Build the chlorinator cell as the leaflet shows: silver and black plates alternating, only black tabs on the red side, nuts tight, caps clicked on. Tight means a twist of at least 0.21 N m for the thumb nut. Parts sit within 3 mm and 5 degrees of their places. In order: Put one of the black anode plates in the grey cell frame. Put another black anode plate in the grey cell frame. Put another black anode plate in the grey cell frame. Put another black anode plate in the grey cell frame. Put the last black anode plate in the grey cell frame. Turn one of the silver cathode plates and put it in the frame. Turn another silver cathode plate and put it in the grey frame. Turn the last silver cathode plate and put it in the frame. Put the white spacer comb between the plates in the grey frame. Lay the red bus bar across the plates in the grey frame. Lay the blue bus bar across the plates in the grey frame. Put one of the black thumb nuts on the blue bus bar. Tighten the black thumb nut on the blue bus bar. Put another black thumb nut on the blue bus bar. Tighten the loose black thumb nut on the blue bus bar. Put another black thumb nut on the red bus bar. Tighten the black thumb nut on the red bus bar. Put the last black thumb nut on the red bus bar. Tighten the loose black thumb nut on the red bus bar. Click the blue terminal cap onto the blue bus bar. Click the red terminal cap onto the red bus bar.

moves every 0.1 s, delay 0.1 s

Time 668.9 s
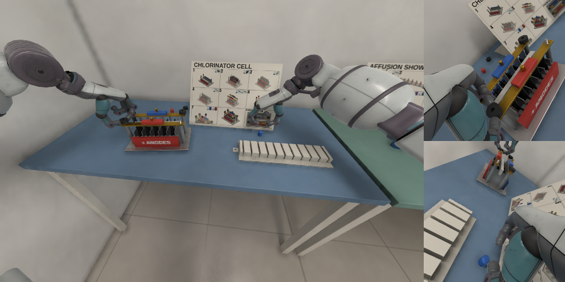C540 R556584380501600500402500517019t525531633i525586635m509554593e620546277 L414570363501600500455500411012t524465634i527422635m509444587e326535257

Lt495492498i506507498
Lt495491498i505508497
Lt496491499i504509498
Lt497491499i502509498
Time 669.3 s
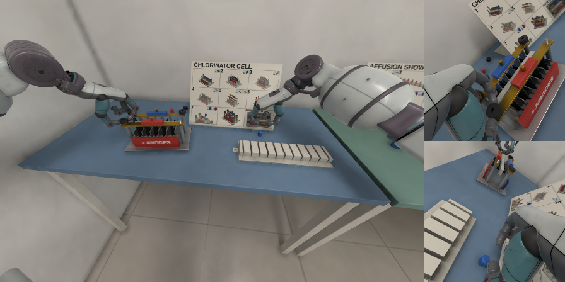C540 R556584380501600500402500517019t525531633i525586635m509554593e620546277 L414570364501600500455500411009t517463633i535423635m509444587e326535257

hold
Lt497500500i502501499
Lt496503499i502498499
Li502497499
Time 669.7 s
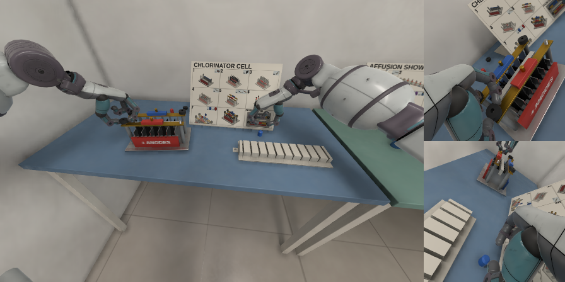C540 R556584380501600500402500517019t525531633i525586635m509554593e620546277 L414569363501600500455500411005t511460634i541426635m509444587e326535257

Lt503504500i497495500
Lt511505500i491494500
Lt515505500i486494500
Lt513503500i488497500
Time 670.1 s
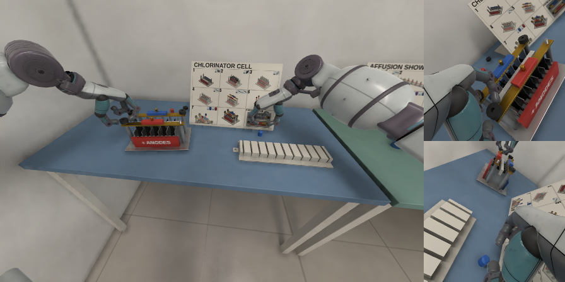C540 R556584380501600500402500517019t525531633i525586635m509554593e621546277 L414570363501600500455500411012t513465633i538420635m509444587e326535257

Lt507499500i493502499
Lt503496500i498506499
Lt501493499i500509499
Lt500493499i501507499
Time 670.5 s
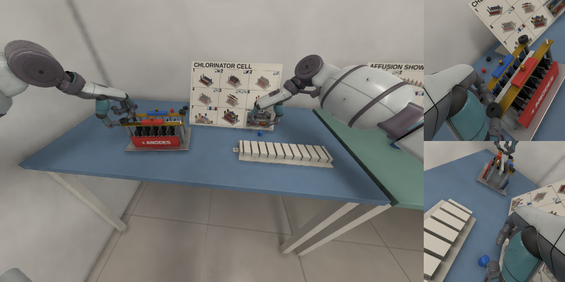C540 R556584380501600500402500517019t525531633i525586635m509554593e621546277 L414570363501600500455500411014t525467633i527420634m509444587e326535257

Lt499494498i502506498
Lt497493498i503506498
Lt496493498i504506498
Lt495492498i505507498
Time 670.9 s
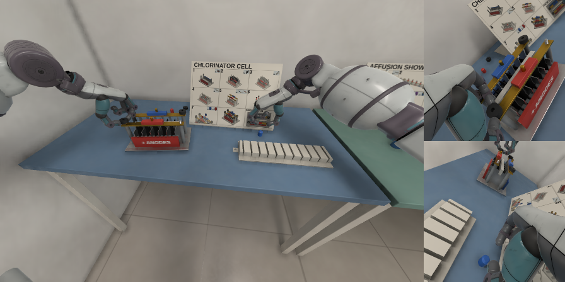C540 R556584380501600500402500517019t525531633i525586635m509554593e621546277 L414570363501600500455500411012t523465634i529422635m509444587e326535257

Lt495492498i505508498
Lt496491498i505508498
Lt496491498i503508497
Lt498491498i502508497
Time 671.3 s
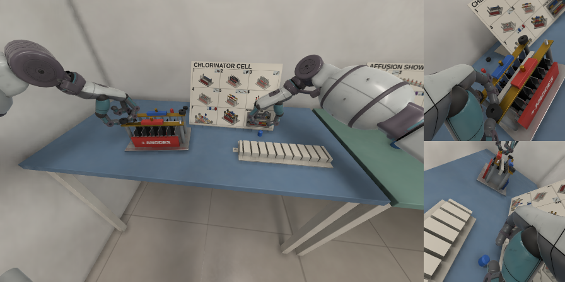C540 R556584380501600500402500517019t525531633i525586635m509554593e620546277 L414570364501600500455500411008t515462634i537424635m509444587e326535257

Lt497498500i503502500
Lt496502500i503499500
Lt496503500i502497500
Lt500504500i499496500
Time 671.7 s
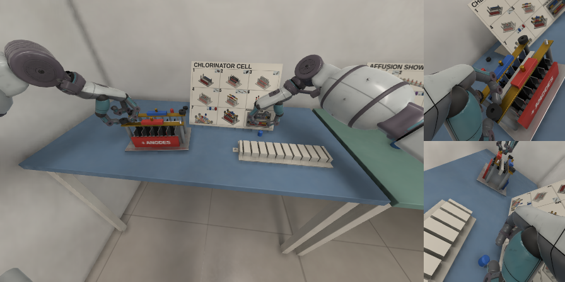C540 R556584380501600500402500517019t525531633i525586635m509554593e620546277 L414570363501600500455500411006t510461633i542425635m509444587e326535257

Lt507505500i493495500
Lt514505500i488494500
Lt515504500i487496500
Lt510501499i491500499
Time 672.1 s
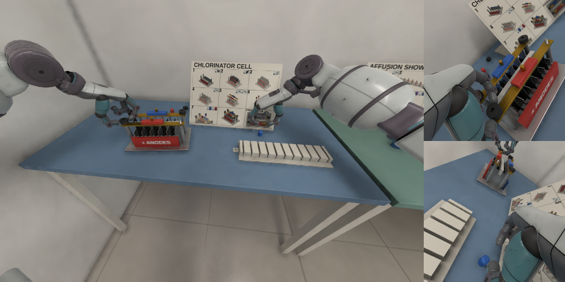C540 R556584380501600500402500517019t525531633i525586635m509554593e620546277 L414570363501600500455500411015t519466633i533418635m509444587e326535257

Lt504497499i496505499
Lt501494499i499508498
Lt499493499i501508498
hold
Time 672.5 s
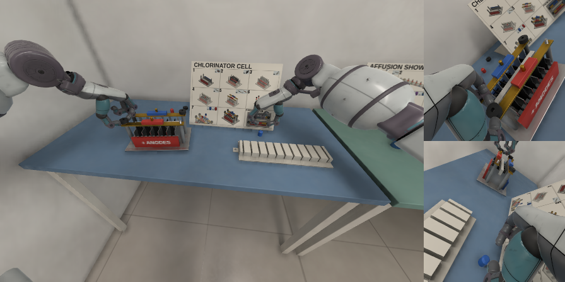C540 R556584380501600500402500517019t525531633i525586635m509554593e620546277 L414570363501600500455500411013t525466633i527421634m509444587e326535257

Lt498494498i503506498
Lt497493498i504506498
Lt495493498i505507498
Lt494492499i505508498
Lt494491499i504509498
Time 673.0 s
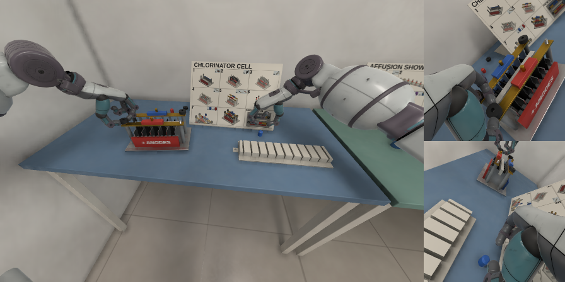C540 R556584380501600500402500517019t525531633i525586635m509554593e620546277 L414570363501600500455500411011t521465633i531421635m509444587e326535257

Lt495491499i503509498
Lt498491498i502509497
Lt497498500i503504499
Lt497501500i502501499
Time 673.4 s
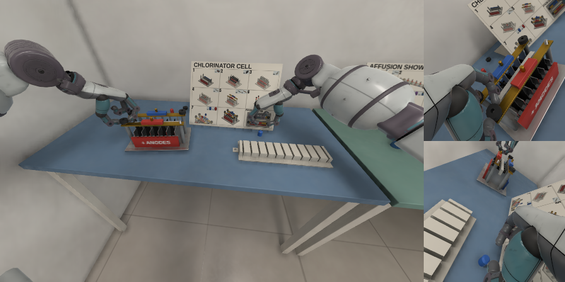C540 R556584380501600500402500517019t525531633i525586635m509554593e620546277 L414569364501600500455500411006t513460634i539425635m509444587e326535257

Lt496503500i502498500
Lt498504499i500497499
Lt505504500i496495500
Lt512505500i490494500
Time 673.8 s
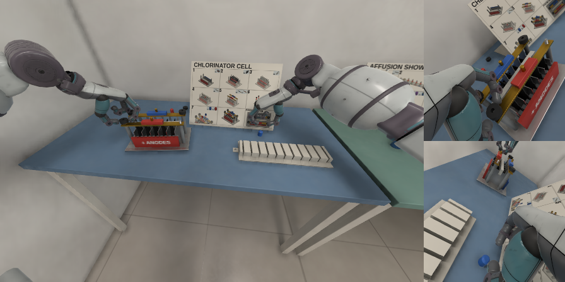C540 R556584380501600500402500517019t525531633i525586635m509554593e620546277 L414570363501600500455500411008t509462633i542423635m509444587e326535257

Lt515504500i486495500
Lt511502500i489498500
Lt506499500i494503499
Lt502495499i498507498
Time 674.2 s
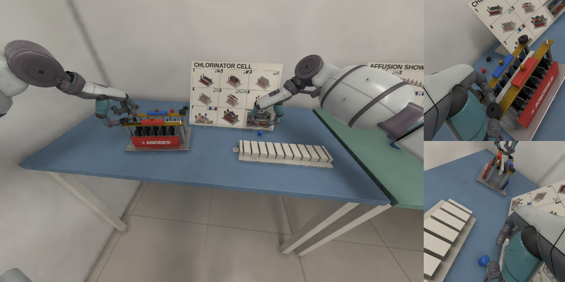C540 R556584380501600500402500517019t525531633i525586635m509554593e620546277 L414570363501600500455500411016t524467633i529417635m509444587e326535257

Lt501493498i500509498
Lt499493498i501507498
Li502506499
Lt497494498i504506498
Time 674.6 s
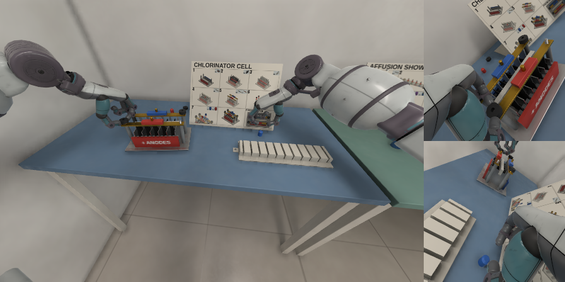C540 R556584380501600500402500517019t525531633i525586635m509554593e621546277 L414570363501600500455500411012t525465633i526422634m509444587e326535257

Lt496493498i505506498
Lt495493499i506507498
Lt495492499i505508498
Lt496491499i504509498
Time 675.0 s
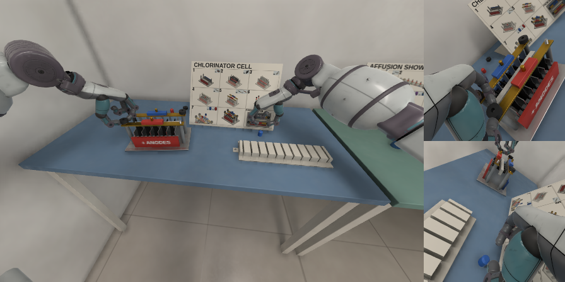C540 R556584380501600500402500517019t525531633i525586635m509554593e620546277 L414570364501600500455500411011t520464633i532422635m509444587e326535257

L500501500t497491498
Lt498492498i500508497
Lt497499500i503502499
Lt496502500i503499499
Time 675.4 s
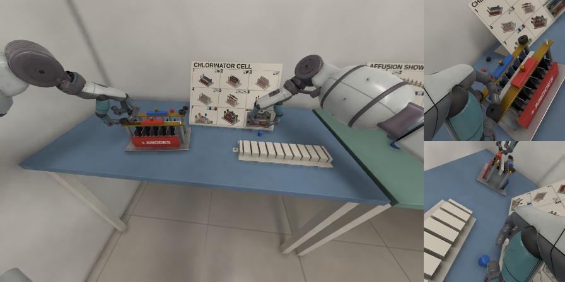C540 R556584380501600500402500517019t525531633i525586635m509554593e620546277 L414570364501600500455500411005t512460633i539425635m509444587e326535257

Lt497503500i502497499
Lt502504500i498496500
Lt509505500i492494500
Lt514505500i487494500
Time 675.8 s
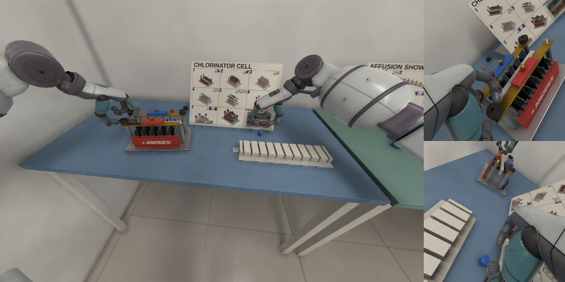C540 R556584380501600500402500517019t525531633i525586635m509554593e621546277 L414570364501600500455500411009t509463633i542423634m509444587e326535257

Lt514504500i488496500
Lt508500500i492501500
Lt504496499i497506499
Lt501493498i499509498
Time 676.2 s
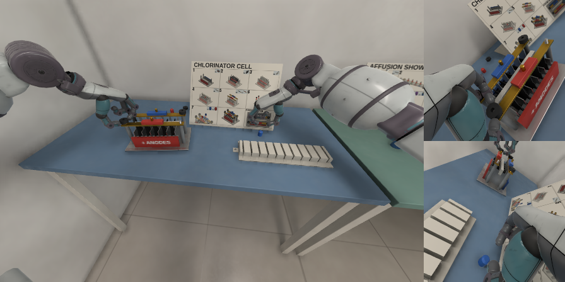C540 R556584380501600500402500517019t525531633i525586635m509554593e620546277 L414570364501600500455500411017t525468634i528417635m509444587e326535257

Lt500493498i501508498
Lt499493499
Lt498493499i503505499
Lt496493498i504506498
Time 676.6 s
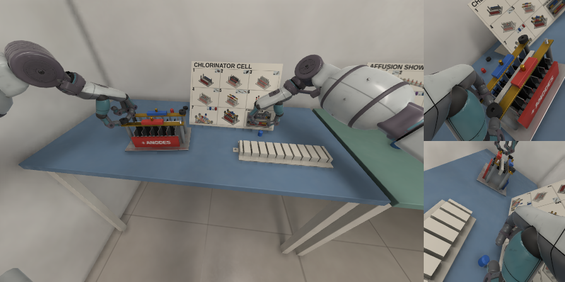C540 R556584380501600500402500517019t525531633i525586635m509554593e620546277 L414570364501600500455500411012t524466634i527422635m509444587e326535257

Lt495492498i505506498
Lt495492498i506508498
Lt495491498i505508498
Lt497491498i504509498
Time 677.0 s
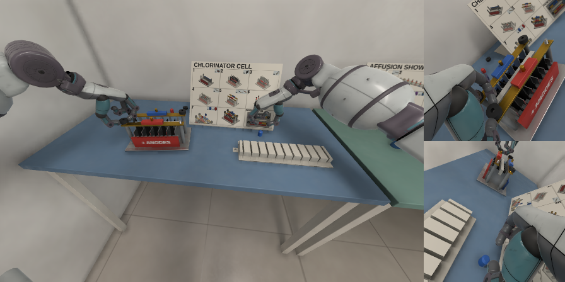C540 R556584380501600500402500517019t525531633i525586635m509554593e620546277 L414570364501600500455500411009t517464634i535423635m509444587e326535257

Lt498491498
Lt497498500i503502500
Lt496501500i502499500
Lt496503500i502497500
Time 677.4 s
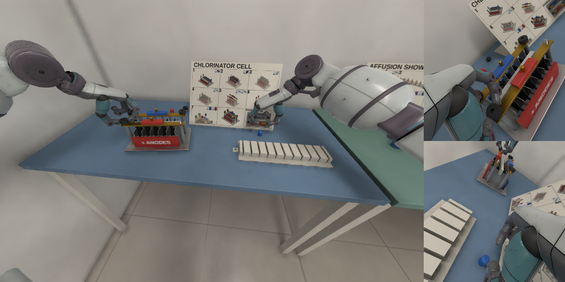C540 R556584380501600500402500517019t525531633i525586635m509554593e620546277 L414570364501600500455500411005t511460634i541426636m509444587e326535257

Lt499504500i500497499
Lt506505500i495495499
Lt513505500i489494500
Lt515504500i487495500
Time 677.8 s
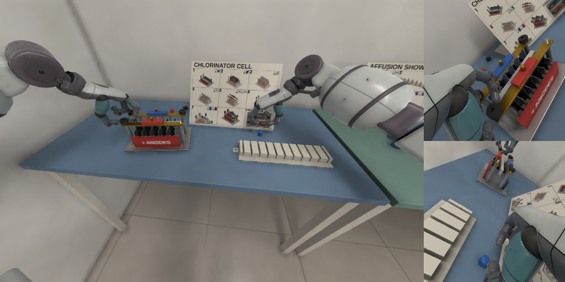C540 R556584380501600500402500517019t525531633i525586635m509554593e621546277 L414570364501600500455500411012t513465634i539421635m509444587e326535257

Lt511501500i490499500
Lt505497499i495504499
Lt502494498i499508498
Lt501493498i500508498
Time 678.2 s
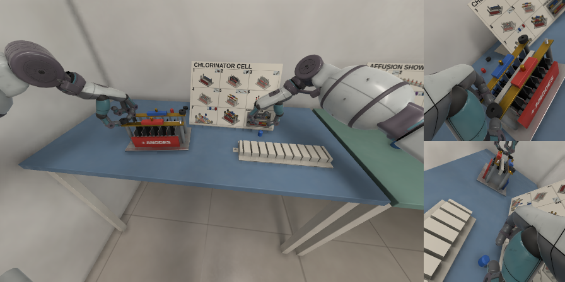C540 R556584380501600500402500517019t525531633i525586635m509554593e620546277 L414570364501600500455500411014t525467633i527420634m509444587e326535257

Lt499493499i501506499
Lt498494499i502506499
Lt497493498i504506498
Lt496493498i505506498
Lt494492498i505507498
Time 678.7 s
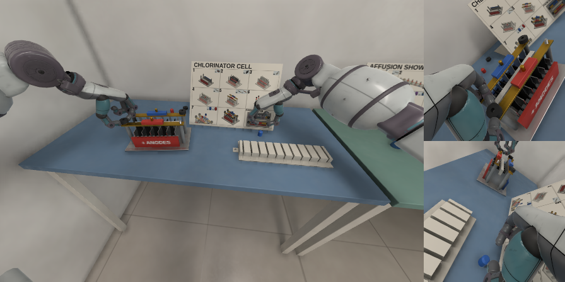C540 R556584380501600500402500517019t525531633i525586635m509554593e620546277 L414570364501600500455500411012t523465634i529422635m509444587e326535257

Lt495491498i505508498
Lt495491498i504509498
Lt497491498
Lt498491498i500508497
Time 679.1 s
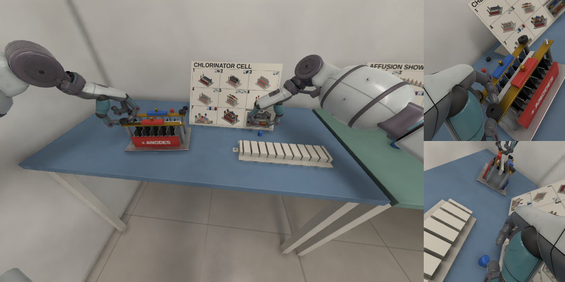C540 R556584380501600500402500517019t525531633i525586635m509554593e620546277 L414570364501600500455500411008t515462634i537424635m509444587e326535257

Lt496499500i502501499
Lt496502500i503498500
Lt497504500
Lt503505500i497495500
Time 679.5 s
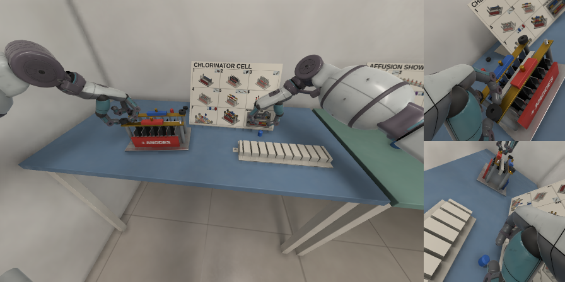C540 R556584380501600500402500517019t525531633i525586635m509554593e620546277 L414570364501600500455500411006t510460634i542425635m509444587e326535257

Lt510505499i491494499
Lt515505499i486494499
Lt513503500i488497500
Lt507499500i493502500
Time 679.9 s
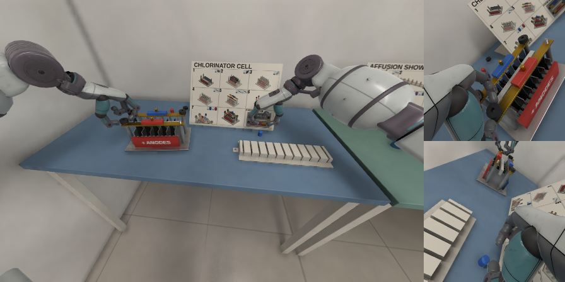C540 R556584380501600500402500517019t525531633i525586635m509554593e620546277 L414570364501600500455500411015t518466633i534418635m509444587e326535257

Lt503495500i498507499
Lt501493499i500509498
Lt500493498i501507498
Lt499494498i502506498
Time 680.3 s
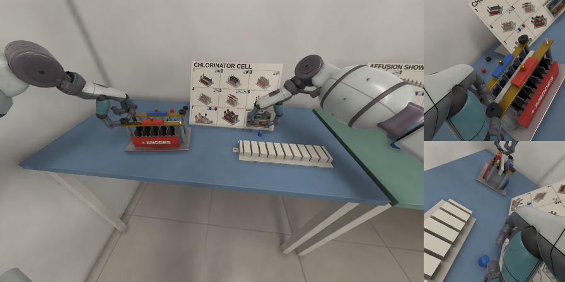C540 R556584380501600500402500517019t525531633i525586635m509554593e621546277 L414570364501600500455500411013t525466633i527421635m509444587e326535257

Lt497494498i503506498
Lt496493498i505506498
Lt495493498i505507498
Lt495492499i505508498
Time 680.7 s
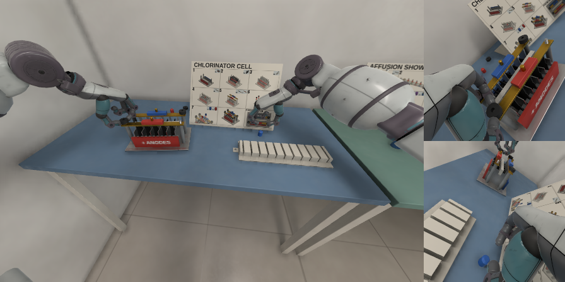C540 R556584380501600500402500517019t525531633i525586635m509554593e621546277 L414570364501600500455500411011t522465633i530421635m509444587e326535257

Lt495491499i504509498
Lt496491499i503509498
Lt498491498
Lt497499500i502502499
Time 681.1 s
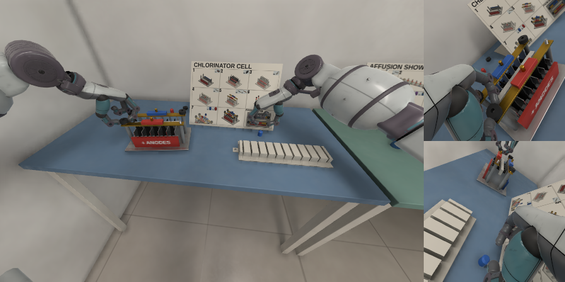C540 R556584380501600500402500517019t525531633i525586635m509554593e620546277 L414570364501600500455500411006t513461634i538424636m509444587e326535257

Lt497502500i503499499
Lt497504500i503498499
Lt501505500i500496500
Lt507505500i493495500
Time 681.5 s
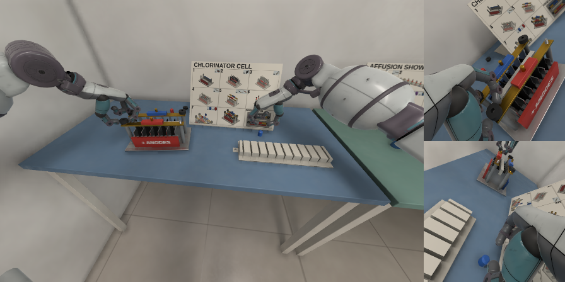C540 R556584380501600500402500517019t525531633i525586635m509554593e620546277 L414570364501600500455500411007t509461634i542424635m509444587e326535257

Lt513505500i487494500
Lt514504500i486496500
Lt510501499i492500499
Lt505497499i497505499
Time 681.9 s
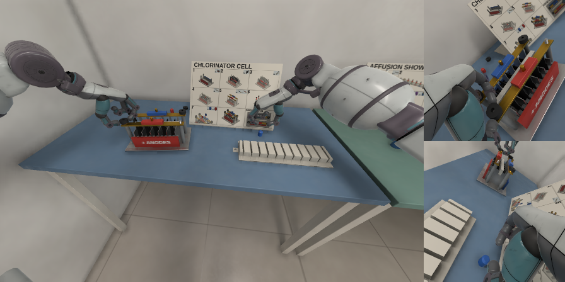C540 R556584380501600500402500517019t525531633i525586635m509554593e620546277 L414570364501600500455500411016t521467633i530418635m509444587e326535257

Lt502493499i500508498
Lt499492499i500508499
Li501506499
Lt498494498i502506498
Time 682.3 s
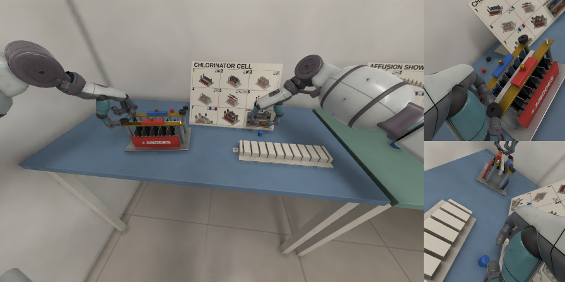C540 R556584380501600500402500517019t525531633i525586635m509554593e621546277 L414570364501600500455500411012t525466633i527422634m509444587e326535257

Lt497493498i504506498
Lt496493498i505507498
Lt495492498i505507497
Lt495491498i505508497
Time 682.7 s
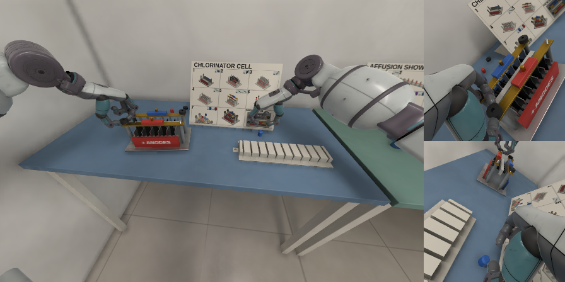C540 R556584380501600500402500517019t525531633i525586635m509554593e621546277 L414570364501600500455500411011t521465634i531422635m509444587e326535257

Lt496490498i504509497
Lt497491499
Lt496497500i502503500
Lt497500500i502500500
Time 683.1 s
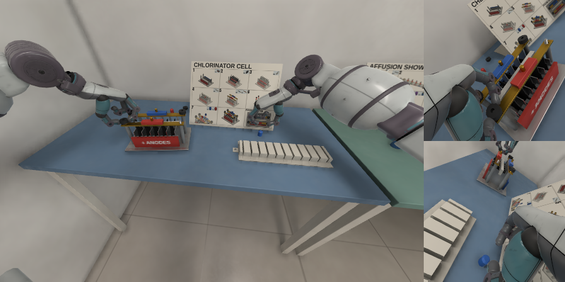C540 R556584380501600500402500517019t525531633i525586635m509554593e620546277 L414570363501600500455500411005t513461633i540425635m509444587e326535257

Lt496503500i502498500
Lt499504500i501497500
Lt505505500i496495500
Lt512505500i490494500
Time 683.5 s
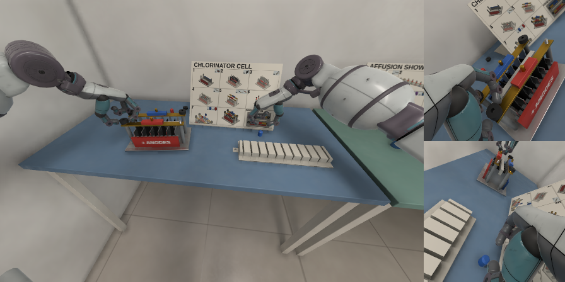C540 R556584380501600500402500517019t525531633i525586635m509554593e620546277 L414570364501600500455500411008t509462634i542424635m509444587e326535257

Lt515504500i487495500
Li489498499
Lt506498499i494503499
Lt502495499i498507499
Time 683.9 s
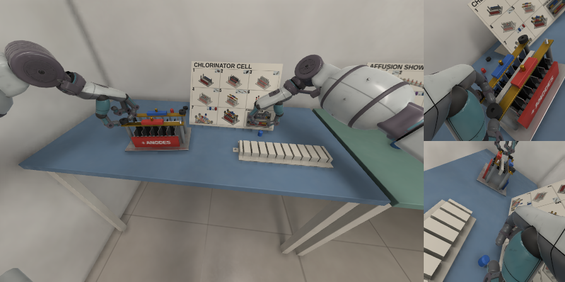C540 R556584380501600500402500517019t525531633i525586635m509554593e620546277 L414570364501600500455500411016t524468634i529418635m509444587e326535257

Lt501492498i500508498
Lt500493498
Lt499493498i502506498
Lt497493498i503506498
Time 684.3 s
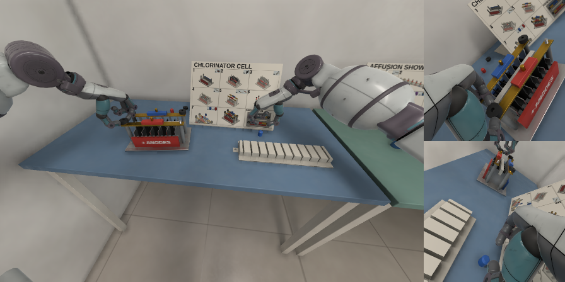C540 R556584380501600500402500517019t525531633i525586635m509554593e621546277 L414570363501600500455500411012t525466633i526422634m509444587e326535257

Lt496493498i505506498
Lt495492498i506507498
Lt495491498i506508498
Lt495491499i504508498
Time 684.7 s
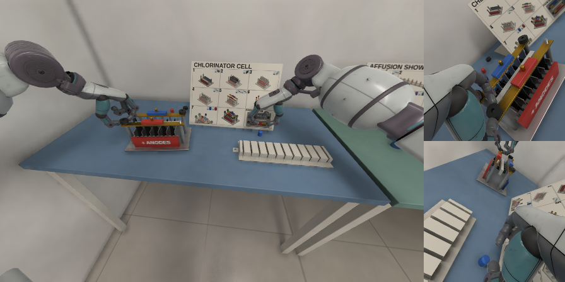C540 R556584380501600500402500517019t525531633i525586635m509554593e620546277 L414570364501600500455500411010t519464633i534423635m509444587e326535257

Lt496491499i502508498
Li500508498
Lt497499500i503502500
Lt496502499i503498499
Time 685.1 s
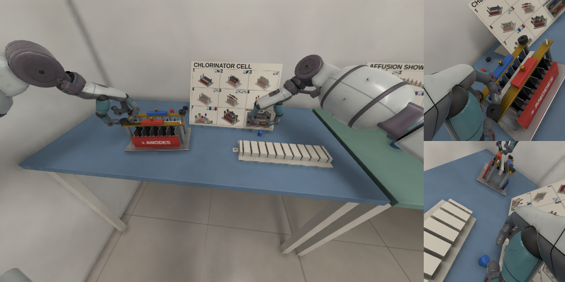C540 R556584380501600500402500517019t525531633i525586635m509554593e620546277 L414570364501600500455500411005t512460634i540426635m509444587e326535257

Lt496503499i502497499
Lt502504499i498496499
Lt509505500i492494500
Lt514505500i487494500
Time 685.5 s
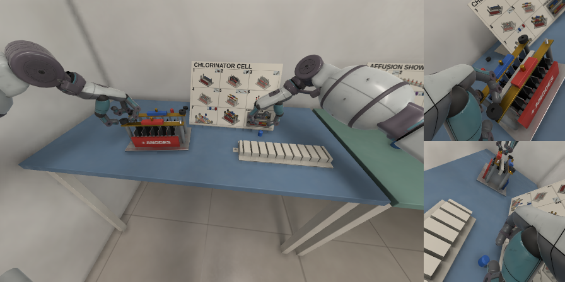C540 R556584380501600500402500517019t525531633i525586635m509554593e621546277 L414570364501600500455500411010t510463633i541422635m509444587e326535257

Lt513504500i487496500
Lt508500500i492501500
Lt504496500i497506499
Lt502493499i500509498
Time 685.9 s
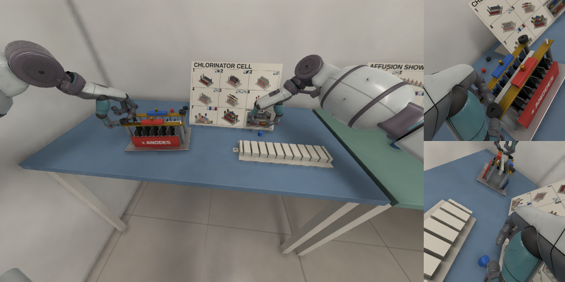C540 R556584380501600500402500517019t525531633i525586635m509554593e620546277 L414570364501600500455500411016t525467633i527418635m509444587e326535257

Lt500493499i501508498
Lt499494499
Lt498494498i503506498
Lt496493498i504506498
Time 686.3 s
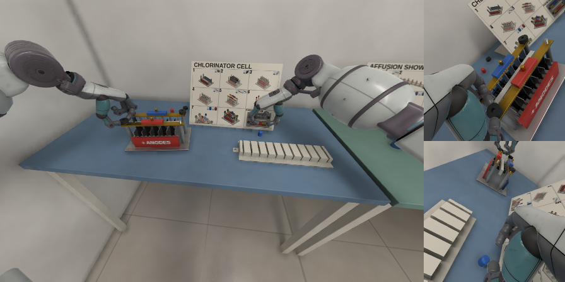C540 R556584380501600500402500517019t525531633i525586635m509554593e620546277 L414570364501600500455500411012t524465634i527421635m509444587e326535257

Lt495493498i505507498
Lt495492498i506508498
Lt495491499i505509498
Lt496491499i503509498
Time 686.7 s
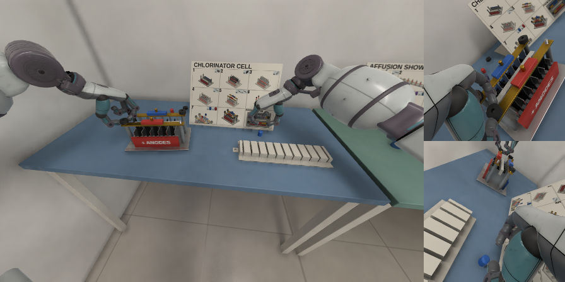C540 R556584380501600500402500517019t525531633i525586635m509554593e620546277 L414570364501600500455500411009t517463633i535423635m509444587e326535257

Lt498491498i501508497
Lt497498500i502503499
Lt497501500i503500499
Lt496503500i502498500
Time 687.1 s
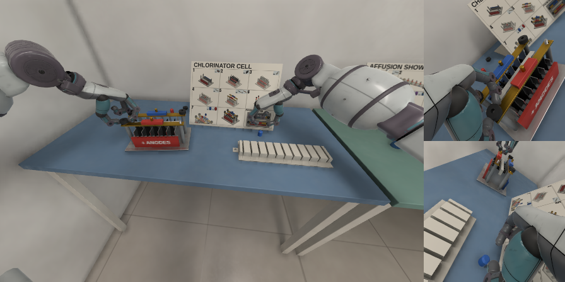C540 R556584380501600500402500517019t525531633i525586635m509554593e620546277 L414570364501600500455500411005t511460634i541425635m509444587e326535257

Lt499505500i500497500
Lt506505500i495495500
Lt513505500i489494500
Lt515504500i486495500
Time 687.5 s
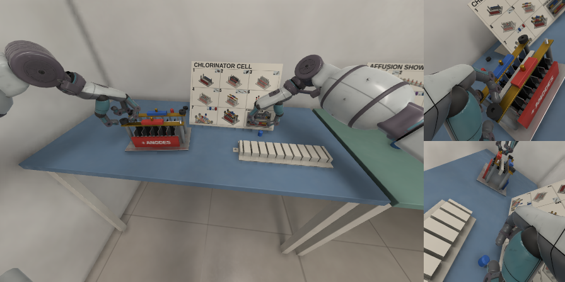C540 R556584380501600500402500517019t525531633i525586635m509554593e621546277 L414570364501600500455500411012t513465634i539421635m509444587e326535257

Lt511501499i490499499
Lt505498499i495504498
Lt502494499i499508498
Lt501493499i500508499
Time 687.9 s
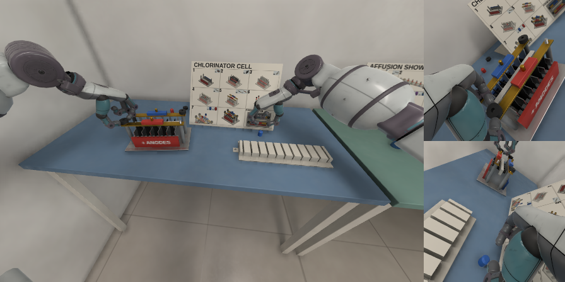C540 R556584380501600500402500517019t525531633i525586635m509554593e621546277 L414570364501600500455500411014t525467633i527420634m509444587e326535257

Lt499494499i501506499
Lt498494499i502506499
Lt497494498i504506498
Lt496493498i505506498
Lt495492498i506507498
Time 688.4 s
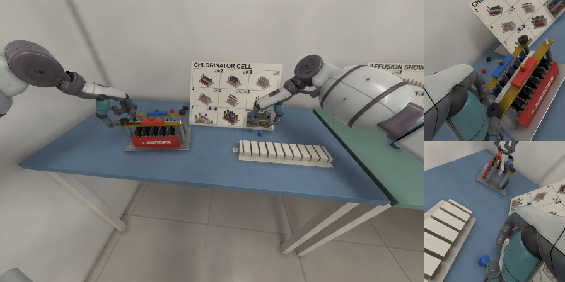C540 R556584380501600500402500517019t525531633i525586635m509554593e620546277 L414570364501600500455500411012t523465634i528422635m509444587e326535257

Lt495492498i505508498
Lt496491499i504508498
Lt497491498i502509497
hold
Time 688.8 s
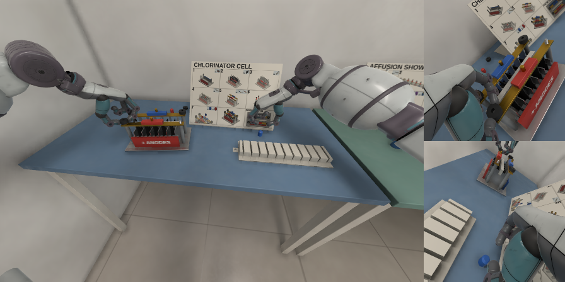C540 R556584380501600500402500517019t525531633i525586635m509554593e620546277 L414570364501600500455500411008t515462633i537424635m509444587e326535257

Lt496500500i502501500
Lt496503500i503498500
Lt497504500i502497499
Lt503504500i497495499
